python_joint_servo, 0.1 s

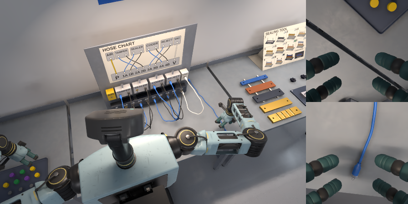R joints 100 114 -121 90 86 -67 58, 240 -620 54, 2 0 -100, 17 -99 0, 40, tips 19 -28 113, 19 28 112, -19 28 112, -19 -28 113. L joints 75 110 -74 118 101 -83 -132, 330 464 220, 9 -12 -99, 76 65 -1, 40, tips 19 28 113, 19 -28 113, -19 -28 112, -19 28 112. Torso joints 790. Base. Camera -204 -26 1115, 58 -17 -80, -33 -94 -4
right.servo_j([1.749, 1.988, -2.120, 1.576, 1.503, -1.173, 1.021])
right.gripper.move(0.040)
right.move_thumb(0.019, -0.028, 0.113)
right.move_index(0.019, 0.028, 0.112)
right.move_middle(-0.019, 0.028, 0.112)
right.move_ring(-0.019, -0.028, 0.113)
left.servo_j([1.304, 1.927, -1.294, 2.065, 1.766, -1.443, -2.297])
left.gripper.move(0.040)
left.move_thumb(0.019, 0.028, 0.113)
left.move_index(0.019, -0.028, 0.113)
left.move_middle(-0.019, -0.028, 0.112)
left.move_ring(-0.019, 0.028, 0.112)
torso.move(0.790)
base.move(0.000, 0.000, 0.000)

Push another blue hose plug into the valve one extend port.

right.servo_j([1.752, 1.983, -2.125, 1.565, 1.510, -1.170, 1.013])
right.move_thumb(0.019, -0.028, 0.112)
right.move_index(0.019, 0.029, 0.112)
right.move_ring(-0.019, -0.028, 0.112)
left.servo_j([1.305, 1.926, -1.290, 2.072, 1.764, -1.445, -2.289])
left.gripper.move(0.041)
left.move_thumb(0.019, 0.028, 0.112)
left.move_index(0.019, -0.028, 0.112)
base.move(0.000, 0.003, 0.000)
